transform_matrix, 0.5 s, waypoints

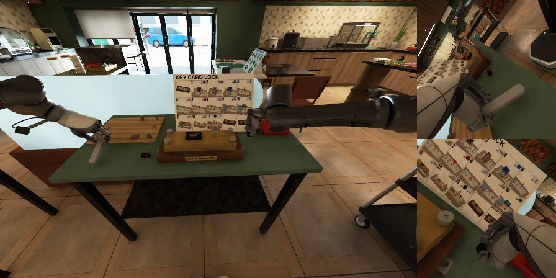R 677 -237 59, 1 0 -100, 100 4 1, 10, tips 16 35 134, 27 65 136, 7 57 134, -11 44 63. L 625 427 71, 28 -1 -96, 1 100 -1, 18, tips 16 -32 134, 26 -66 136, 6 -67 135, -11 -45 61. Base. Camera 142 -4 442, 79 -4 -62, -6 -100 0
right matrix: -0.035 0.999 0.006 0.677 0.999 0.035 0.000 -0.237 0.000 0.006 -1.000 0.059; gripper: 0.010; thumb: 0.016 0.035 0.134; index: 0.027 0.065 0.136; middle: 0.007 0.057 0.134; ring: -0.011 0.044 0.063
left matrix: -0.961 0.012 0.277 0.625 0.009 1.000 -0.012 0.427 -0.277 -0.009 -0.961 0.071; gripper: 0.018; thumb: 0.016 -0.032 0.134; index: 0.026 -0.066 0.136; middle: 0.006 -0.067 0.135; ring: -0.011 -0.045 0.061
base: 0.000 0.000 0.000

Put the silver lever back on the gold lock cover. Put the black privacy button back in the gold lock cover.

right matrix: -0.369 0.930 -0.002 0.662 0.930 0.369 0.000 -0.199 0.001 -0.002 -1.000 0.143; gripper: 0.000; thumb: 0.017 0.056 0.127; index: 0.023 0.049 0.130; middle: 0.006 0.052 0.132; ring: -0.011 0.046 0.060
left matrix: -0.982 0.011 0.189 0.623 0.010 1.000 -0.009 0.386 -0.189 -0.007 -0.982 0.162; gripper: 0.003; thumb: 0.017 -0.053 0.128; index: 0.024 -0.054 0.131; middle: 0.006 -0.058 0.131; ring: -0.011 -0.046 0.060
